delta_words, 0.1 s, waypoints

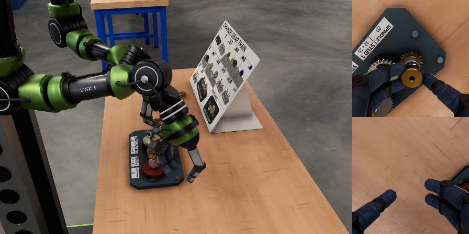R 0 538 614, 0 100 0, -79 0 61, 38, tips 0 -28 145, 12 27 146, -12 27 147. L -75 612 948, -1 100 0, 69 0 73, 20, tips 0 23 145, 12 -15 147, -12 -13 146. Base. Camera 698, -1 53 85, 100 2 0

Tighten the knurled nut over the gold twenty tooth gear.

R right 0 open 1t500499500i500500500m500500500 L up 1 cw 18 close 14t500492498i500507497m500506498
